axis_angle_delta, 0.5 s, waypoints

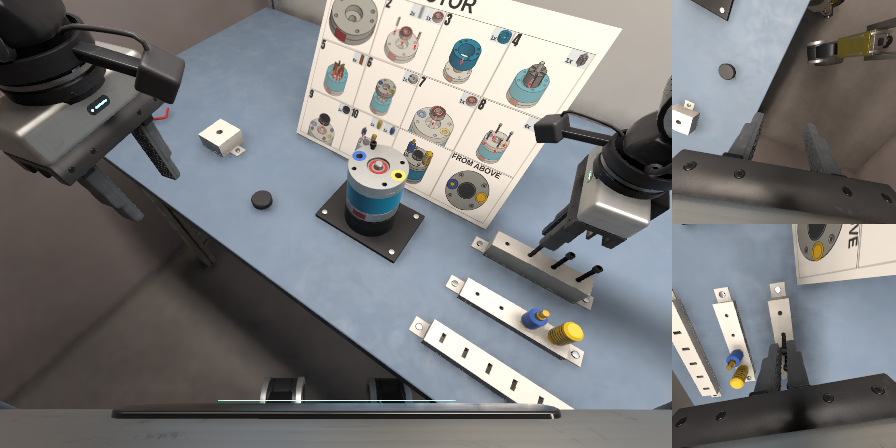R 314 -293 93, 0 0 -100, 86 -51 0, 9. L 313 199 195, 0 0 -100, -93 36 0, 50. Base. Head 0 57. Camera 110 0 441, 54 0 -84, 0 -100 0

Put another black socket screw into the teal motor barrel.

right position: 0.3 1.1 10.4; gripper: 0.0
left position: 0.0 0.0 0.0
base: 0.0 0.0 0.0
head: 0.0 -0.1
